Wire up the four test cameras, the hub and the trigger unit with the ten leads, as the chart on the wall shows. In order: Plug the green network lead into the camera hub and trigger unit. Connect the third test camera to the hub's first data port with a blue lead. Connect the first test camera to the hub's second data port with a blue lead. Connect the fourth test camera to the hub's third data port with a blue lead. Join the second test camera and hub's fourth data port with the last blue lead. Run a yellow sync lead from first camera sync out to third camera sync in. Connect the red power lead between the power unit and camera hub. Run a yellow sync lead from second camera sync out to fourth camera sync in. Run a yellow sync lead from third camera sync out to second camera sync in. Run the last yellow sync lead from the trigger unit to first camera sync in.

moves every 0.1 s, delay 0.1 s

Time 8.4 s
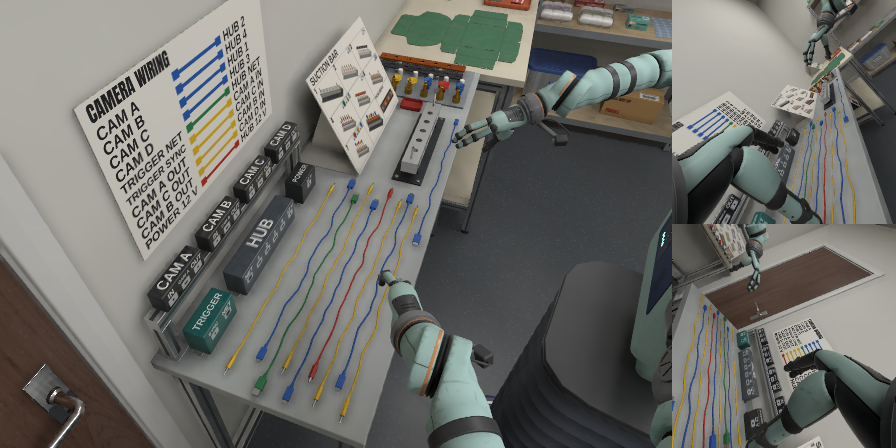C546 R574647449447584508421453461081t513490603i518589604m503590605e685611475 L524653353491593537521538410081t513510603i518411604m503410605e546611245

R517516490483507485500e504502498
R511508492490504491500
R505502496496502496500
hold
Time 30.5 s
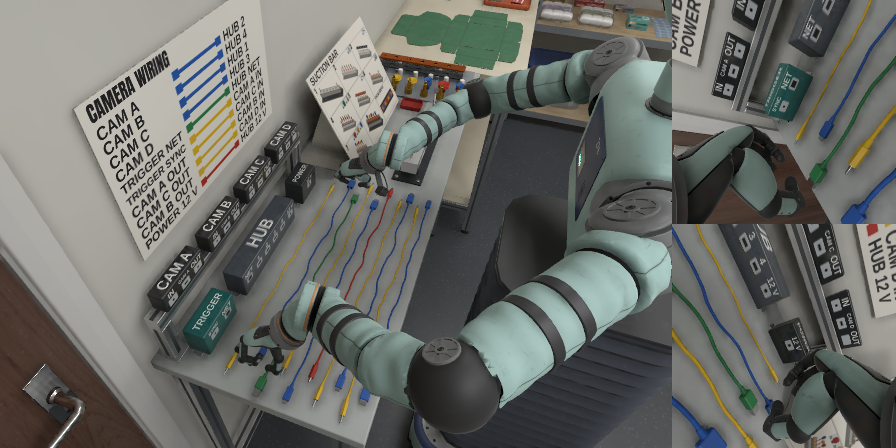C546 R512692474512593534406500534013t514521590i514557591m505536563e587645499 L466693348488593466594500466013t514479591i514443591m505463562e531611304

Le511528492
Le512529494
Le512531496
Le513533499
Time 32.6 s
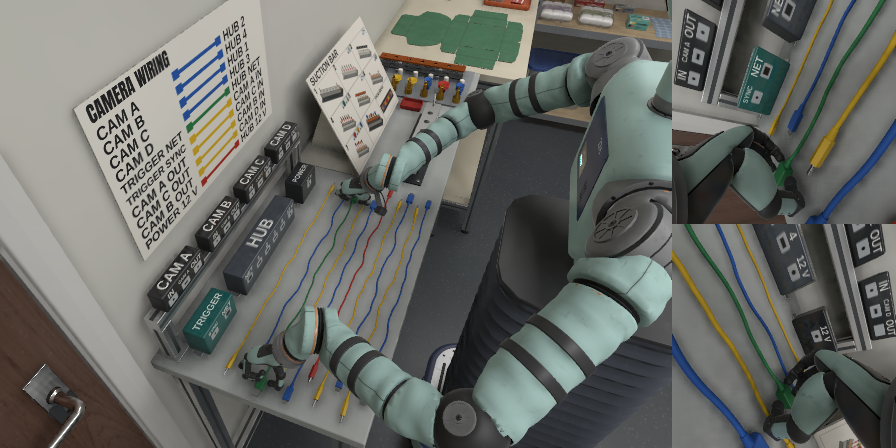C546 R513708474512593534406500535013t514522590i514558591m505536563e588651495 L466708348487593466594500466013t514478590i514443591m505463562e541641304

Rt500503500i500498500m500500499
R501502500t501505499i501496499m500500497
Rt501505499i501495499 L501501501
R501500501t501506499i501495499m500500497 Lt501498500i500502501
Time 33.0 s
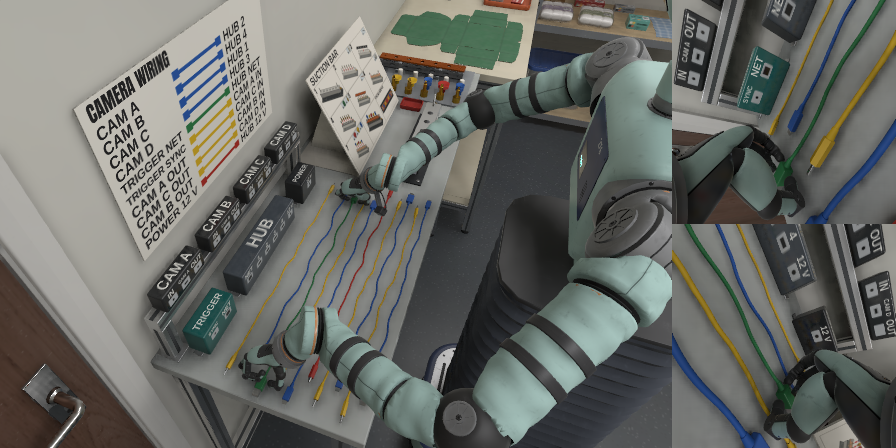C546 R513708474512593534406500535011t514523590i514557590m505536561e588651495 L466708348487593466594501466013t514478590i514443591m505463562e541641304

Rt501510497i501491498m500500497 L501500500t501495500i501504501
Rt502512495i502489496
Rt502512495i502489496m500500497 Li500504501
Ri502489495 Li500504500
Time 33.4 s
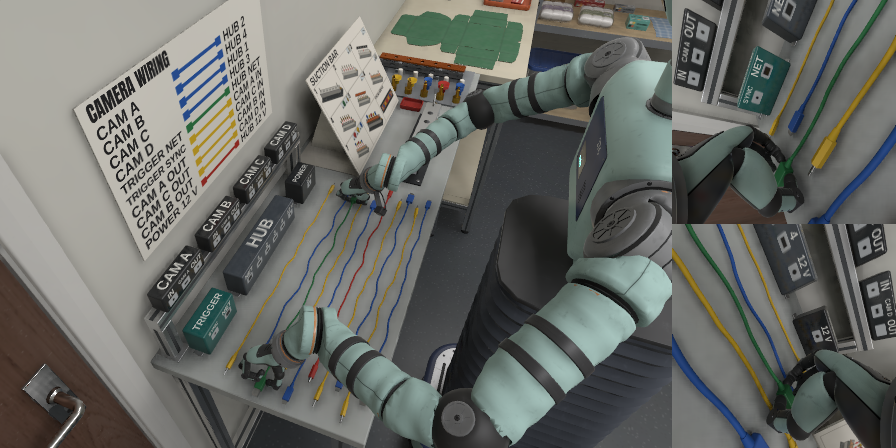C546 R513708474513593534406500535004t514528589i515552590m505537558e588651495 L465708348487593466594500466008t515475590i515446591m505463562e541641304

R501500500t502513494i502488495m500500497 Lt500499500i500504500
Rt502513493i502487494 Lt500503500i500500501
R501499501m500501498 L502499500t500497498i501504498m500500499
R501497501 L502496500t501491495i502509495m500500497
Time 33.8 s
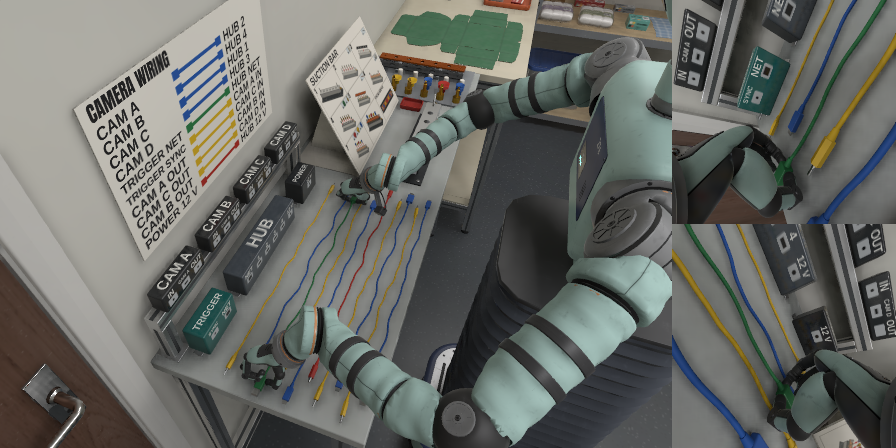C546 R513708474512593534406500535003t514529590i515552590m505537554e588651495 L466708348487593466594500466006t515474590i515448591m505463562e541641304

R501493501e498495503 L501492500t501486494i502513493
R502488500t502513493m500501499 L501487501t500492497i501508496m500500497
R502480500t501508496i501492496 L502481501t500495498i501506498m500500497
R501476500t501506497i501494497 L502476501
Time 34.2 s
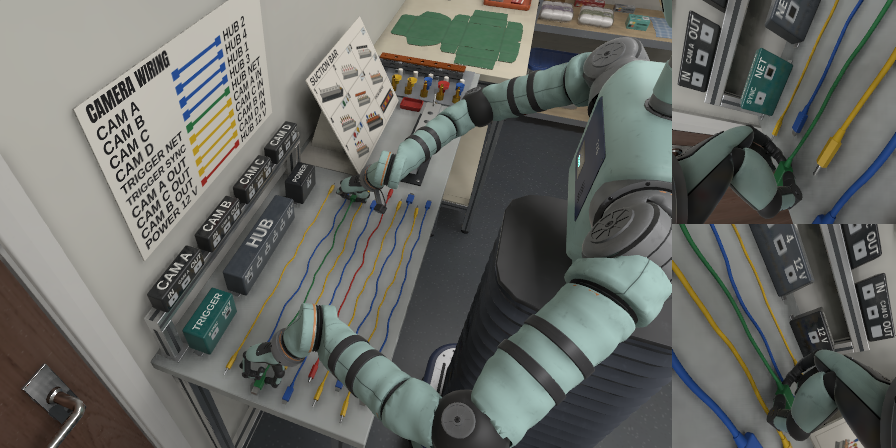C546 R513705474513593534406500535004t515529590i515552591m505538553e588649496 L466705348488593466594500466004t515473590i515449591m505463559e541640303

R501479500i501494498 L502478501m500500497
R501485500 L501484501
R501492500 L501491500t501494498i501507497m500500498
hold
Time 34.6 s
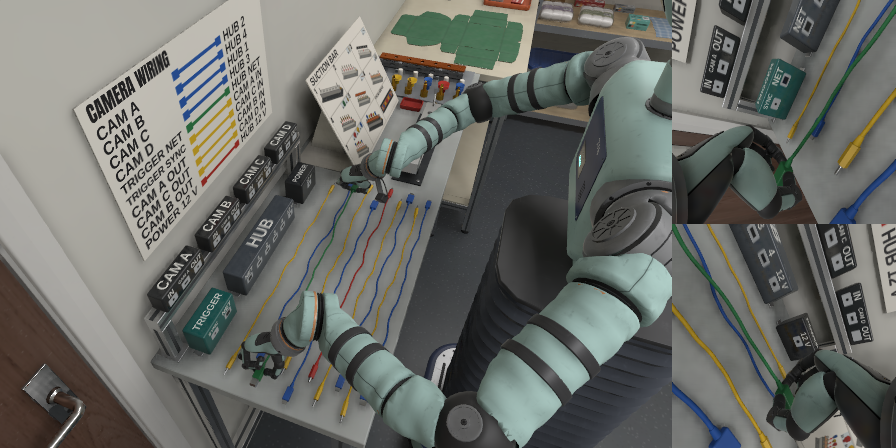C546 R513697474513593534406500535004t515528590i515552591m505538553e588647498 L466697348488593466594500466004t515473590i515450591m505463555e541636301

L501498501m500499498
hold
hold
hold
hold
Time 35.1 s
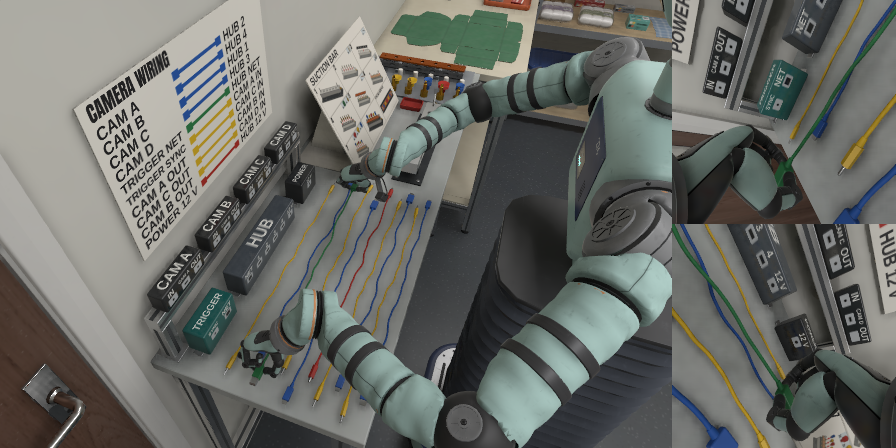C546 R513697474513593534406500535004t515528590i515552591m505538553e588647498 L466697348488593466594500466005t515474590i515450591m505462553e541636301

R501498501 L501497501
hold
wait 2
R502494497500497500500 L503494501501503500500
R502489493500493500500 L506489503501508500500
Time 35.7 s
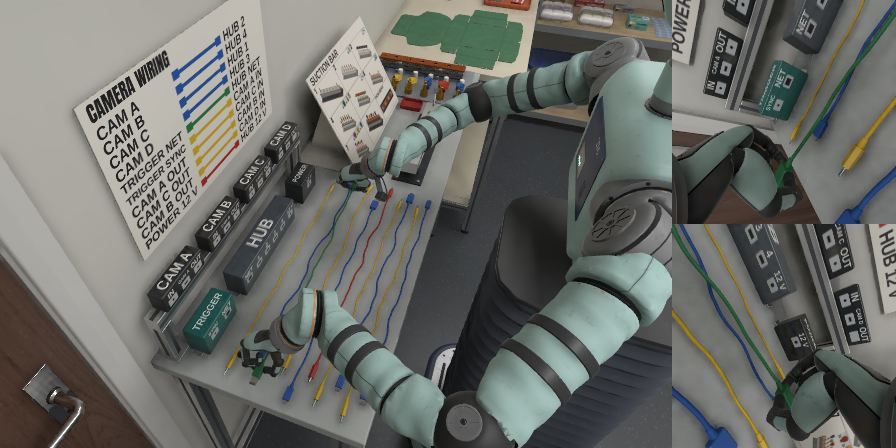C546 R513697474513593534406500535004t515528590i515552591m505538553e588647498 L466696349488593466594500466005t515474590i515450591m505462553e541636301

R503485489499488500500 L509485505500513500500
R503481486499485500500 L510481505500516499500
R503479485499484500500e498486510 L510479506501517499500t501492497i502508496
R502480486499484500500t500508496i501493496 L510479506501517500500t501490496i502509495
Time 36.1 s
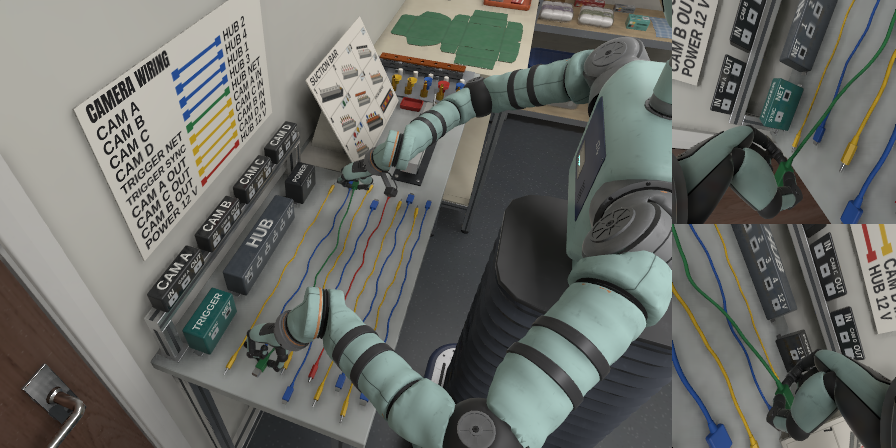C546 R513691469507593535402500519004t515528590i515552591m505538553e588645501 L469691350483594469586500450005t515474590i515450591m505462553e542630296

R502480486499483500500t501509496i502491496 L510479506500517499500t501488495i502510494
R503481485499483499500t501508496i502492496 L511480506500517499500t501487494i502512493
R504481484499484499500t500507497i501493497 L512481506501517499500t501486493i502513492
R506482484499484500500t500506497i500494497 L513482505501517499500t502485492i503514491
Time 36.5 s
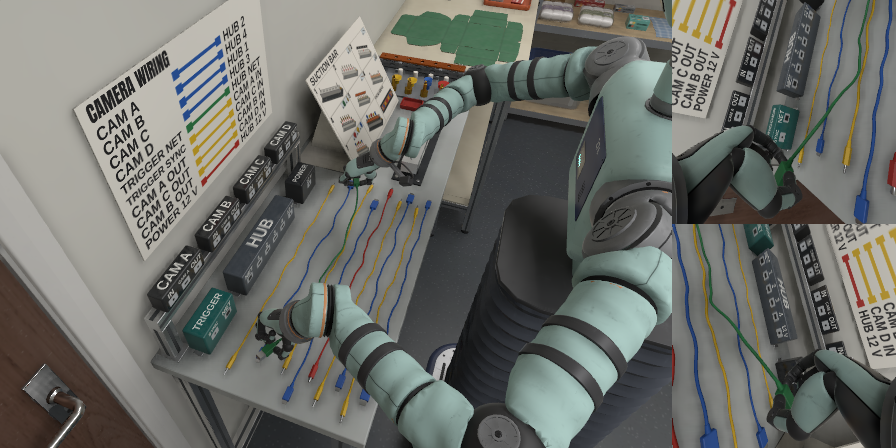C546 R513682462498594535400501493004t515529590i516552591m505538553e587639505 L473682353476594475571499429004t515473590i515450591m505462553e544622291

R507484483499483500500t501507497i501493497 L514484504500517499500
R507485483499483499500 L515485504500517499500
R508486482499483499500t501508496i501492496 L517486504501517499500
R510488481499483500500i501493496 L518487503501518499500
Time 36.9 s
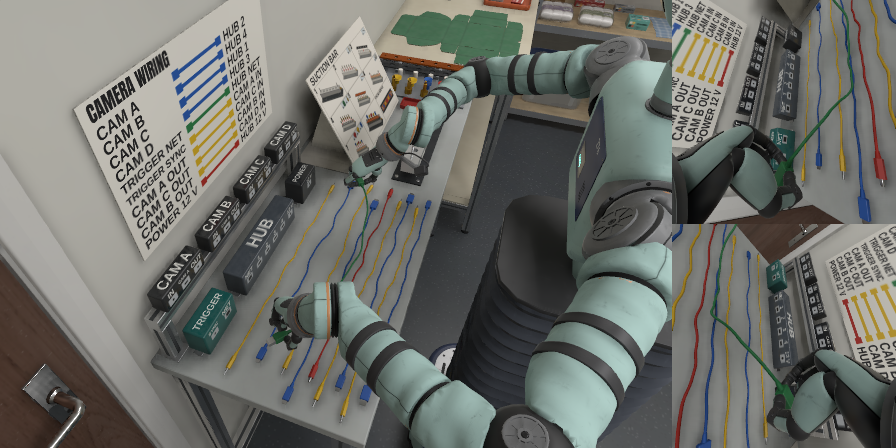C546 R515675455490594532405501468004t515528590i515552591m505538553e587635507 L478676355471594482550499413004t515473590i515450591m505462553e546614288

R511489481499483500500t501507497 L519489502500518499500
R512490481499483499500t501509496i502492496 L520490502500517499500
R513491480499483499500t501510495i502490495 L521491502501517499500
R514492479499483500500t501512494i502489494 L522492502501517499500
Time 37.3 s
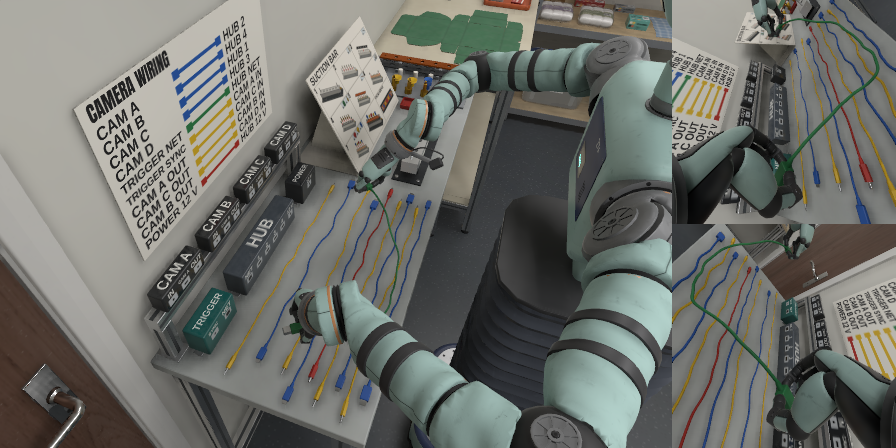C546 R519671445483594528417501444004t515528590i515552591m505538553e587632508 L486671356468594491525499403004t515473590i515450591m505462553e550607285

R514493479499483500500t502513493i502488493 L522492502500517499500
R513493479499483499500t502514492i502486492 L522492502500517498500
R513492479498483499500 L522492503500517498500
R513492480498483499500t502513494i500487493 L521492502500518499500
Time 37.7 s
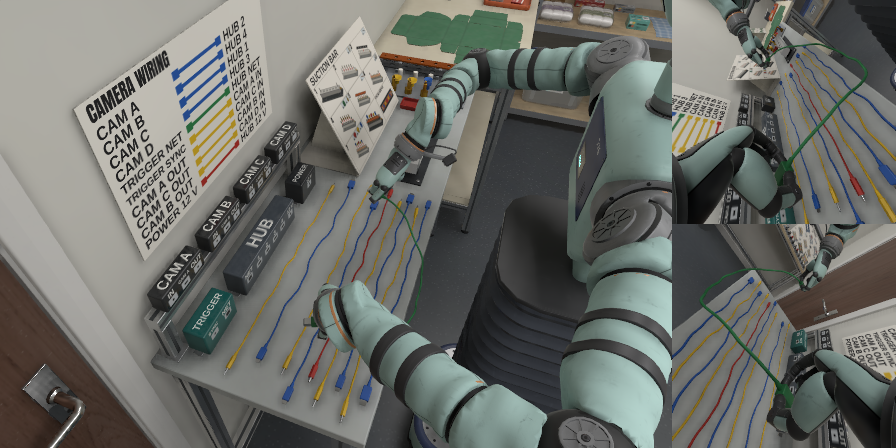C546 R524669437477595523432501427004t515529590i516552591m505538553e586631508 L494668357468595499503500400004t515473590i515451591m505462553e553603283

R514492480499483500500t502514493i498487492 L522493502500518499500
R513492480499483500500i498488493 L522493502501517499500
R511493484499487499500t502509496i498492495 L517493501501513499500
R508495489499491499500i499490495 L512495501500509499500
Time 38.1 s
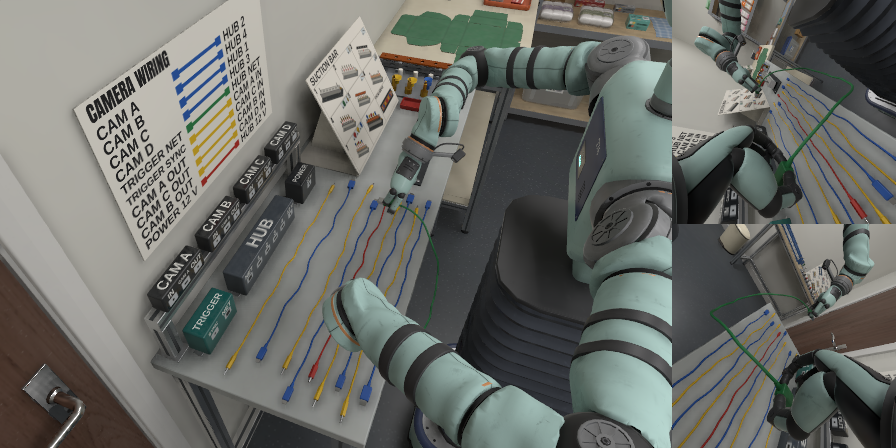C546 R529666427472595515454500411003t515529590i519551592m505538553e583629507 L503666358470595507476500403004t515473590i515451591m505462553e555601281

R504497495499495500500t502507497i501493497 L507497501500505499500t500487494i502511494
R502498499 Lt500492496i501507496m500500499
Lt500494498i501505498
Lt501494497
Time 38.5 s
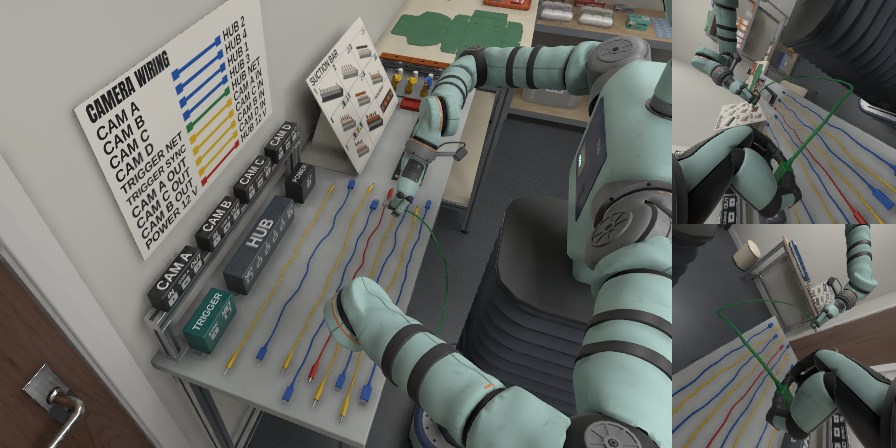C546 R531664423472595510465499406004t516528591i515552592m505538553e583628506 L507664358472595511465501406004t515473590i515451591m505462553e556601281

hold
Li501506497 B501501500
B508505500
B520513501
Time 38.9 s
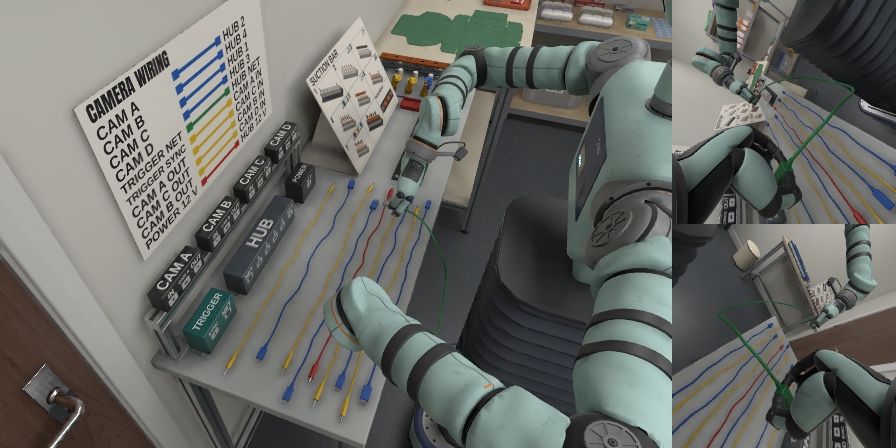C546 R531664423472595510465499407004t516528591i515552592m505538553e582628506 L507664358472595511465501406004t515473590i515450591m505462552e555601281

B531521501
B540527501
B544530501
B544530501
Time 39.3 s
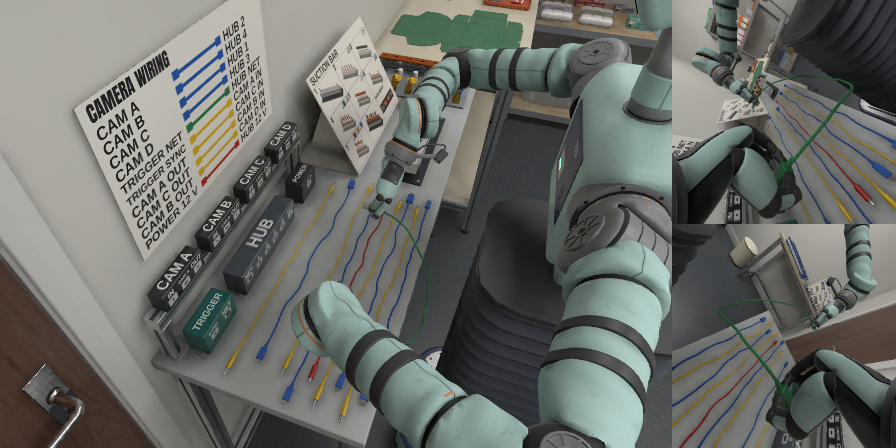C546 R518664419471595510465499406004t516529591i515552592m505538553e567629502 L493664355471595511465501406004t515473590i515450591m505462552e541601277

L503498500 B539527501
B530521501
B518512501
hold
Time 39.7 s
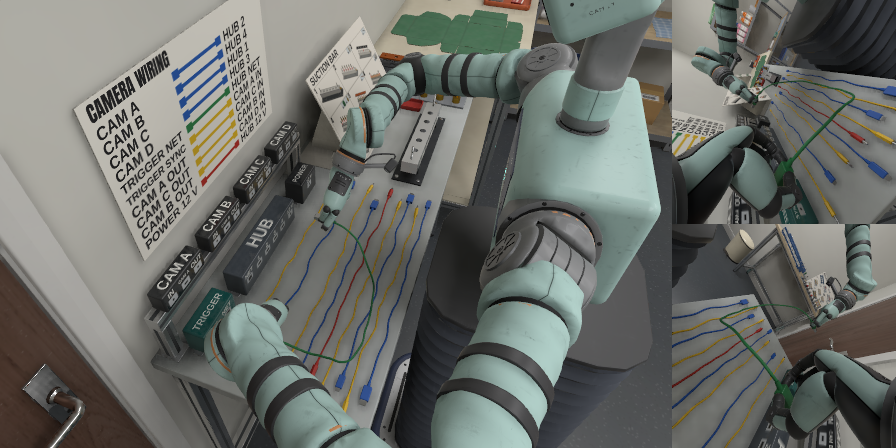C546 R495665413472596510465500406004t516529591i515552592m505538553e547628497 L471665349472595511466501406005t515473590i515450591m505462552e522601272

hold
hold
hold
hold
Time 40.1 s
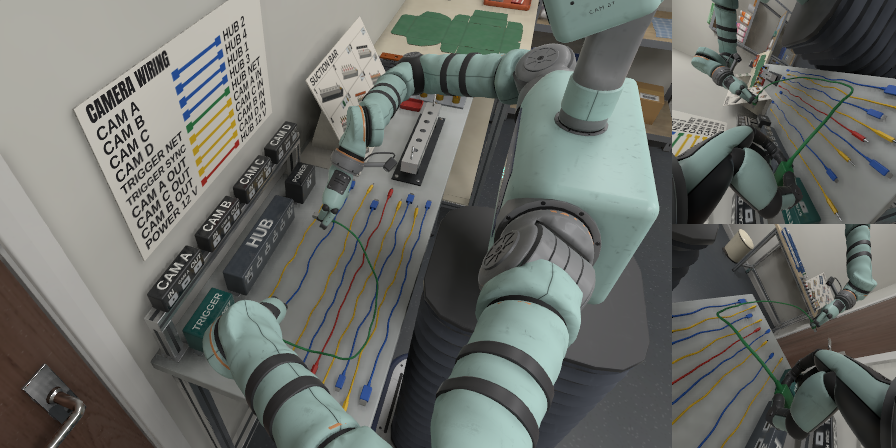C546 R496664414471595510465499406004t516528591i515552592m505538553e546628497 L472664349471595511466500406005t515473590i515450591m505462552e520600271

hold
hold
hold
hold
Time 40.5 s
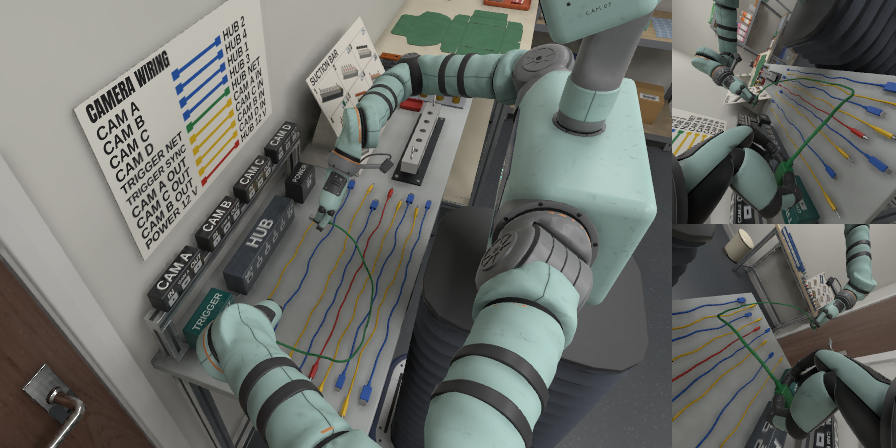C546 R494665413472595510465500406004t516528591i515552592m505538553e545628496 L470665348472595511466501406005t515473590i515450591m505462552e520601272

hold
hold
R497503498 L499503504
R493508495 L498508509
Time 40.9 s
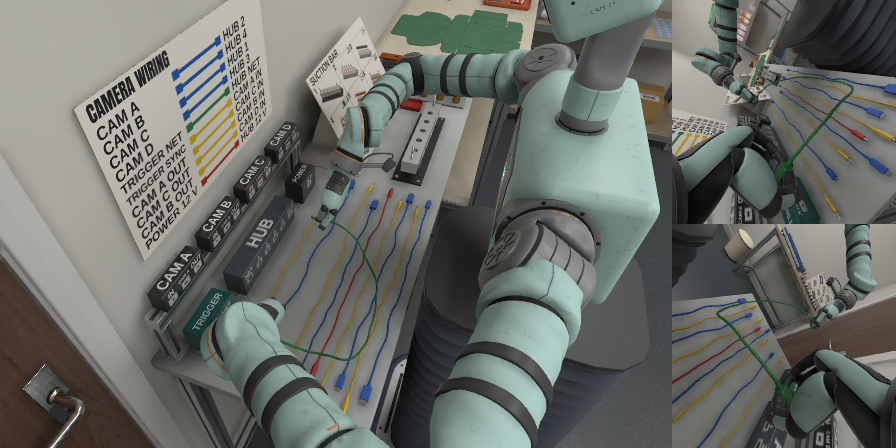C546 R495664413471595510465499406004t516528591i515552592m505538553e545628497 L471664349472595511466501406005t515473590i515450591m505462552e520601272

R487515492 L496515516
R482523488 L494522523
R477529484500499500500t500508496i501493496 L492528529499501500500t500493497i501507497
R473533482t500509495i501491495 L491532532t501491496i502509496
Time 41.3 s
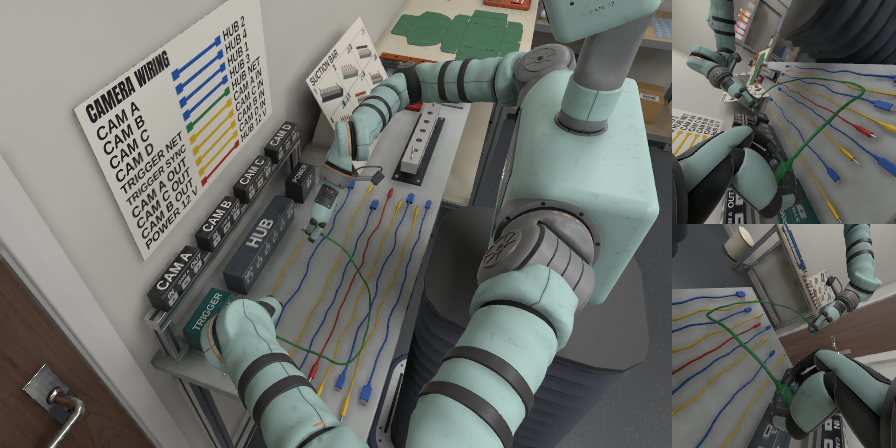C546 R489672409472595510465500406004t516528591i515552592m505538553e543633491 L469672355472595511466501406005t515473590i515450591m505462552e514610275

R472534481500499501500t500511494i502490494 L491534534500501501500t501489495i502510494
R473533482t500512493i502488493 L491533533t501488494i502511493
R476531486t501514493i503487493 L491530529t501487493i502513492
R478527492t501515492i503486492 L489526523499500501500t501485492i503514491
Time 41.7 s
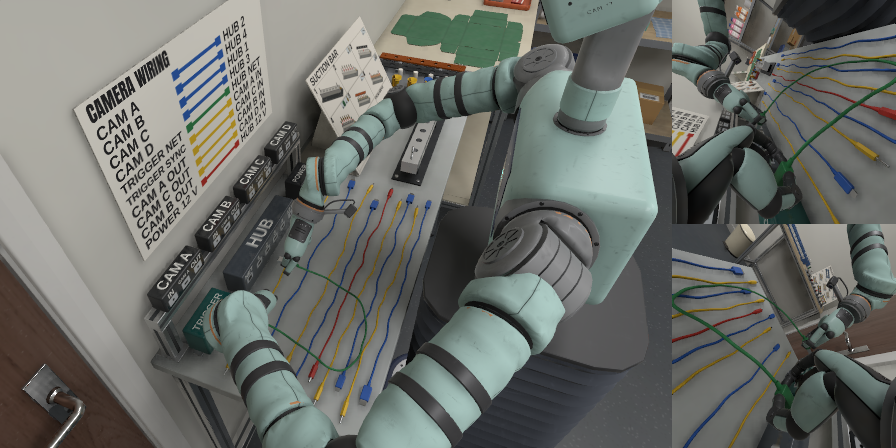C546 R476687401472596510467500406004t515528591i515552591m505538553e538640477 L464687370473596511464501407005t515473590i515450592m505462552e505626286

R480522499 L486522516
R482518504t502515491 L485518511500500501500t501484492i501515491
R486512505t504515492 L487511507t502484492
R490505504 L490505504
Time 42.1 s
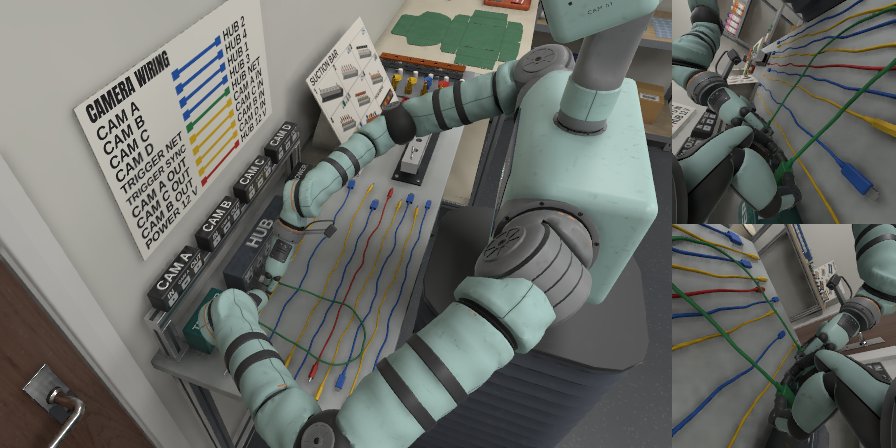C546 R466698400472596510467500406003t513529591i516552592m505538553e536643468 L458698377473596511464500407004t514473590i516450592m505462552e501635296

Lt502486493i501514491
R500498501t503511494i502489494 L500498501t502491496i501510494
Rt502507496i501493496 Lt501493497i499508495
Li499508496
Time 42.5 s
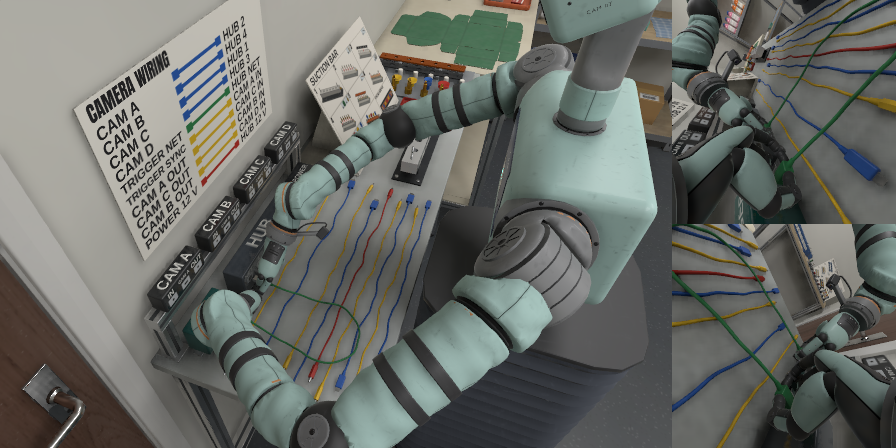C546 R463700401472595510467500406004t515529591i516552592m505538553e535643466 L455700378472595511464500407004t515473590i518450592m505462552e500637299

L501499500
Lt501492497
hold
hold
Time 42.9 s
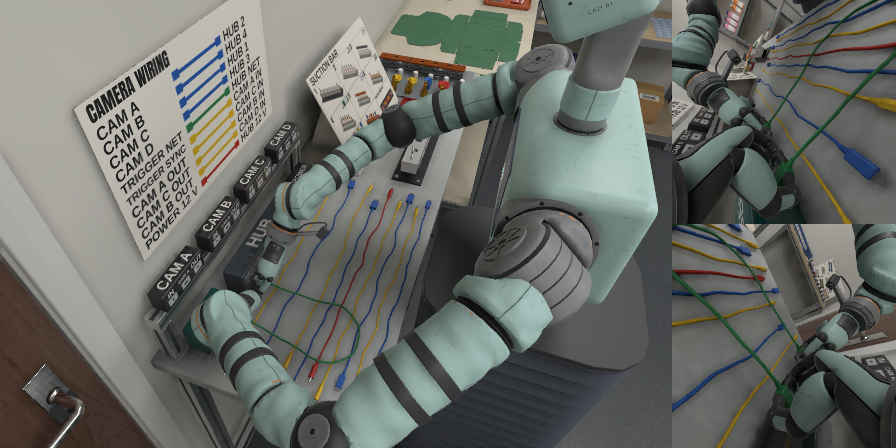C546 R463700401471595510467500406004t516528591i515551591m505538553e535643466 L455700378472595511464500407005t515473591i516450592m505462552e500637299

R500499501500497500500 L500497501
R498499502500494500500 L497497502501499499500
R497498502500495500500 L497497503
R497498502500497500500 L497498502
